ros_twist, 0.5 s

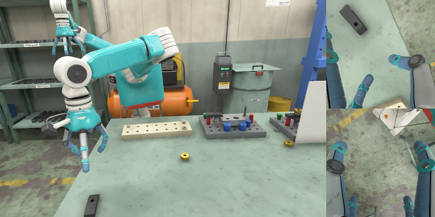R 352 39 321, 0 0 -100, 0 100 0, 126, tips 0 -73 123, 72 0 123, 0 72 123, -72 0 123. L 245 700 106, 0 -1 -100, 100 1 0, 40, tips 0 26 123, 95 0 110, 0 -27 123, -96 0 108. Base. Camera 165 1191 395, -24 -90 -36, -96 27 -4

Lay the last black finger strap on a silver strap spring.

right_twist: {linear: {x: 0.000, y: 0.000, z: 0.000}, angular: {x: 0.00, y: 0.00, z: 0.00}}
right_gripper: {position: 0.126}
right_thumb: {thumb_x: 0.000, thumb_y: 0.000, thumb_z: 0.000}
right_index: {index_x: 0.000, index_y: 0.000, index_z: 0.000}
right_middle: {middle_x: 0.000, middle_y: 0.000, middle_z: 0.000}
right_ring: {ring_x: 0.000, ring_y: 0.000, ring_z: 0.000}
left_twist: {linear: {x: 0.006, y: 0.147, z: -0.052}, angular: {x: 0.01, y: -0.01, z: -0.26}}
left_gripper: {position: 0.040}
left_thumb: {thumb_x: 0.000, thumb_y: 0.000, thumb_z: 0.000}
left_index: {index_x: 0.000, index_y: 0.000, index_z: 0.000}
left_middle: {middle_x: 0.000, middle_y: 0.000, middle_z: 0.000}
left_ring: {ring_x: 0.000, ring_y: 0.000, ring_z: 0.000}
cmd_vel: {linear: {x: 0.000, y: 0.000}, angular: {z: 0.000}}
